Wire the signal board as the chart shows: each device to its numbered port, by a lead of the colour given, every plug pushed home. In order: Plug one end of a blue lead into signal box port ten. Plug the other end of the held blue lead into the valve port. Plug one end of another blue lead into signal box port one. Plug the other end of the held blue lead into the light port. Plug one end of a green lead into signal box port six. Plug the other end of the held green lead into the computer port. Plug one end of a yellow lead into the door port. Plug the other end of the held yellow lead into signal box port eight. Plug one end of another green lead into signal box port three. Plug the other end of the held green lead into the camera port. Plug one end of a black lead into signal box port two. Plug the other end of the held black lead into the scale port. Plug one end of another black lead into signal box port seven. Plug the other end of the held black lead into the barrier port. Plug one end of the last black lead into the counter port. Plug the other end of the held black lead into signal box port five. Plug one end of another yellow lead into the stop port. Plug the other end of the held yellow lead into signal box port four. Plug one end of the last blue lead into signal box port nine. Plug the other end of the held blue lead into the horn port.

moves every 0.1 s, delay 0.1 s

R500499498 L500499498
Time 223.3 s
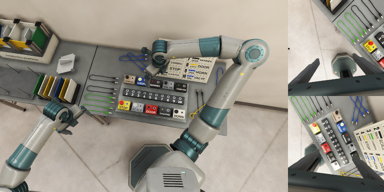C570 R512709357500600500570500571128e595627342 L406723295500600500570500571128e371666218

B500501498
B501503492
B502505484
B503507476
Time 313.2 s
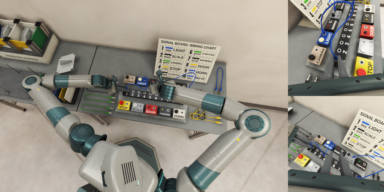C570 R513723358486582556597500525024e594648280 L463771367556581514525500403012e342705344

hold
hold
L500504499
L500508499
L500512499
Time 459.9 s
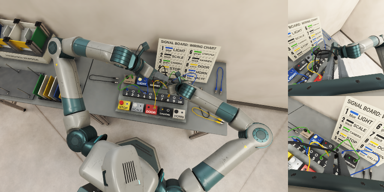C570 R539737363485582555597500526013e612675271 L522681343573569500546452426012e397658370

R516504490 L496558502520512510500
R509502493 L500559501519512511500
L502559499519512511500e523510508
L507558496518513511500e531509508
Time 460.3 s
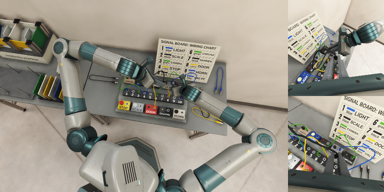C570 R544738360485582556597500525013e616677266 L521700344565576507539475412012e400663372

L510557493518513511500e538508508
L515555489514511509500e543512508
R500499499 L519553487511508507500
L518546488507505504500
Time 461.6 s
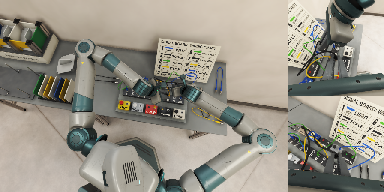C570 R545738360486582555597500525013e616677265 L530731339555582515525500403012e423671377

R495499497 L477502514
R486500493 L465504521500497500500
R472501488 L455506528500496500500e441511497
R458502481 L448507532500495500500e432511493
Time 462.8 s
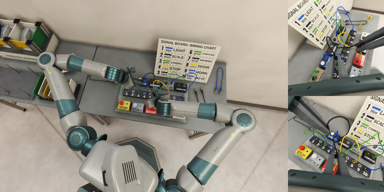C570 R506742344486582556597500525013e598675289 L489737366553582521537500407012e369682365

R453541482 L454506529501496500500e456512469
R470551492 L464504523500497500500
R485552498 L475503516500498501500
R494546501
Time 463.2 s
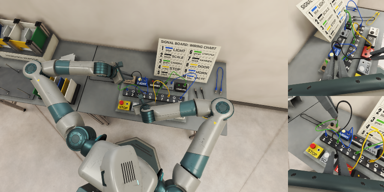C570 R489753338486582556597499525013e582683302 L473739376553582523541500409012e353686355

R498532501 L495500502
R499518500
hold
hold
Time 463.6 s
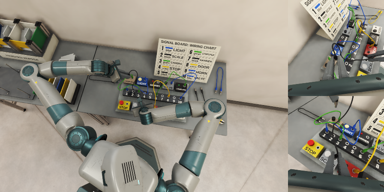C570 R488766339486582555597500525013e580694304 L470740378552582524542500409012e350687352

hold
hold
hold
R502504497
R503509496
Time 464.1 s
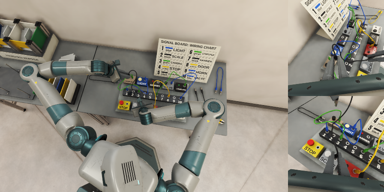C570 R488766339486582555597500525013e580694304 L469740378552582524542500409012e350687352

R502512497
R501511499
R500508501
R500507502
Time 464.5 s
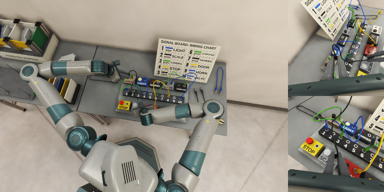C570 R488770338486582555597500525013e581697304 L469740378552582524542500409012e350687352

R500506500
R500505499
hold
hold
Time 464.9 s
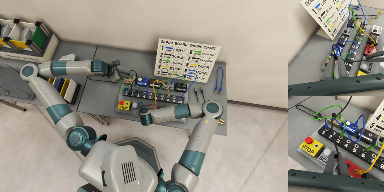C570 R488772339485582556597500525013e581699304 L469740378552582524542500409012e350687352

hold
R501506498
R501509498
R501513498
R501514498
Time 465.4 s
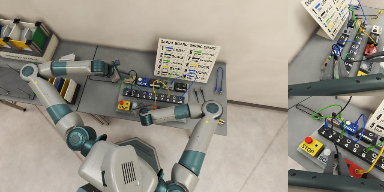C570 R488773339485582556597500525013e581700303 L469740378552582524542500409012e350687352

R501514499
hold
hold
hold
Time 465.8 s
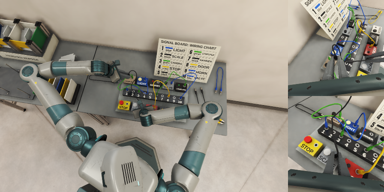C570 R488774339485581557597500525013e581702303 L469739378552582524542500409012e350687352

R501503498
R501497498
R501496498
R501495498
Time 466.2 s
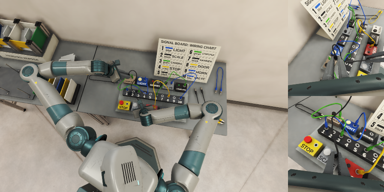C570 R488774339485582556597500525013e581701303 L469740379552582524542500409012e350687352

hold
hold
hold
hold
R501502498
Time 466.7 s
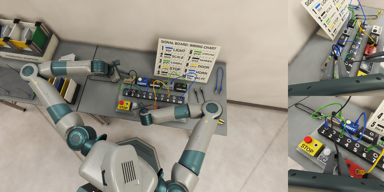C570 R488774339485582555597500525013e581701303 L469740378552582524542500409012e350687352

R501507498
R501508498
hold
R501504498
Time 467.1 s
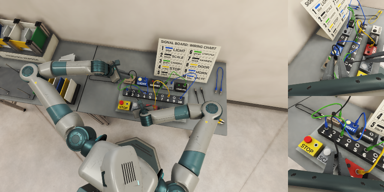C570 R488774339485581557597500525013e581701303 L469739378552582524542500409012e350687352

R501502498499500500511 L501500498
R501501498 L502501492500501500500
R501499497 L503503483500503500500
R501489493 L504508471500505500500
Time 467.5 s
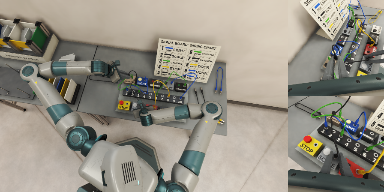C570 R488775339485582556597500525024e581702303 L470740377552582524541500409012e350687352

R503479487 L506516463500507499500
R505466480 L507530466500509499500
R507455475499501501504 L508543474500510499500
R507444474499507504500 L508550486500510500500
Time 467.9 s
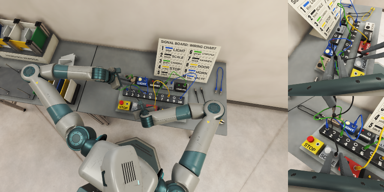C570 R489767335485582556597500525024e582698303 L471746368554582520534500406012e350689352

R507437477499514509500 L507550493500508500500
R505431482499521514500 L506542497500505500500e507512507
R504432488499524517500 L504533498
R503450493499519513500 L503519499
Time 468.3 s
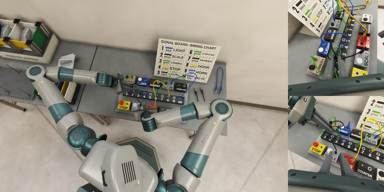C570 R491747328485581557599511510028e584686301 L474762366556582515526500403012e352695354

R502471496
hold
R500496499 L500500499
hold
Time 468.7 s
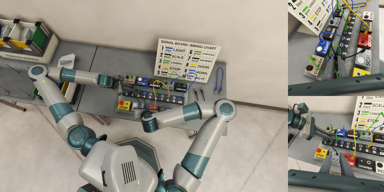C570 R492738327486580558598519497028e584680300 L474766366556582515526500403012e353696355

hold
L500505498
L500510498
L500512499
L500511499
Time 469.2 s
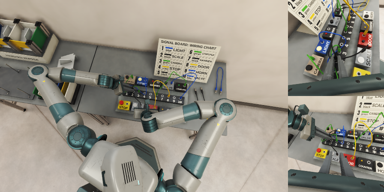C570 R492738327486580558598519497028e584680300 L474767365556582515526500403012e353696355

L500508499
L500507498
L500506499
L500506499
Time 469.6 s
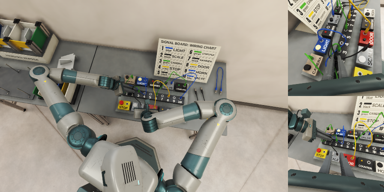C570 R492738327486580558598519497028e584680300 L474770365556582515526500403012e353698355

hold
L500504499500500500500
L500503499
hold
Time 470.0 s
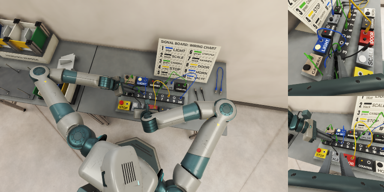C570 R491738327486580558598519497028e584680300 L474771365556581515525500403012e353698355

hold
L500507499
L500511499
L500514499
L500515499
L500515499
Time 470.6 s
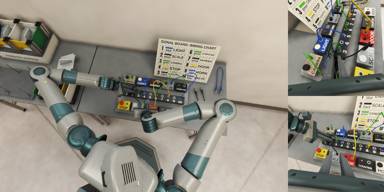C570 R491738327486580558598519497028e584680300 L474772365556581516525501403012e353699355

hold
hold
hold
L500503499
L500497499
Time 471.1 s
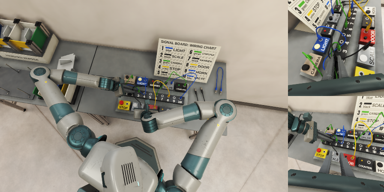C570 R491738327486580558598519497028e584680300 L474773365557581516525501403012e353699355

L500496499
hold
L500496498
hold
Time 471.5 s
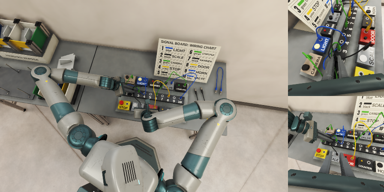C570 R492738327486580558598519497028e584680300 L474773365555582515525500403012e354699355

hold
hold
L500505499
L500512499
L500513499
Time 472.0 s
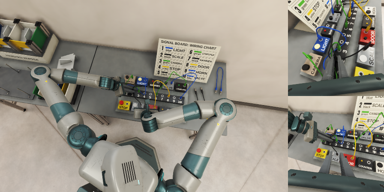C570 R491738327486580558598519497028e584680300 L474773365556582515525501403012e354699355

L500513499
hold
hold
hold
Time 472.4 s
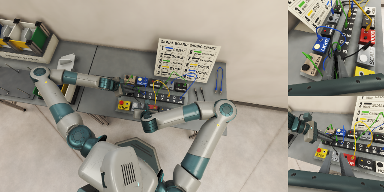C570 R491738327486580558598519497028e584680300 L474773365557581516525501403012e353699355

hold
R509499502500504503500 L500509499
R520499504500508506500 L500508499
R535500508500516512500e539515473 L500507499
R547499511499522517500e551523461
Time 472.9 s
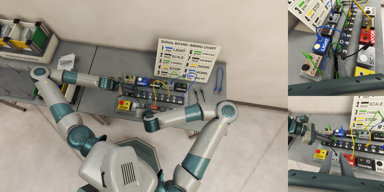C570 R495738328486579559597523492028e587681299 L474773365557581515525501403012e353700355

R556499513499528522500 L500504498
R561500514499532526500 L500502498499499501511
R565500514499534527500 L500501498
R566500514499534528500 L500498499
